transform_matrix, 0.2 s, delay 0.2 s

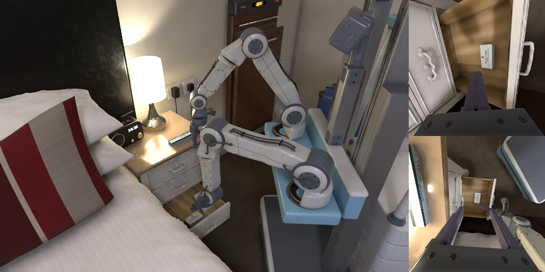R 652 -148 408, 0 0 -100, -71 70 0, 63. L 689 -59 124, 41 -40 -82, -58 59 -57, 0. Camera 551 867 1155, 7 -83 -55, -100 -7 -2
right matrix: -0.704 -0.710 0.001 0.652 -0.710 0.704 -0.004 -0.148 0.002 -0.004 -1.000 0.408; gripper: 0.063
left matrix: -0.709 -0.576 0.406 0.689 -0.705 0.588 -0.397 -0.059 -0.009 -0.568 -0.823 0.124; gripper: 0.000

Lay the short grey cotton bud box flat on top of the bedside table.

right matrix: -0.704 -0.710 0.003 0.663 -0.710 0.704 -0.004 -0.118 0.001 -0.005 -1.000 0.298
left matrix: -0.709 -0.504 0.493 0.647 -0.705 0.512 -0.491 0.038 -0.005 -0.696 -0.718 0.133
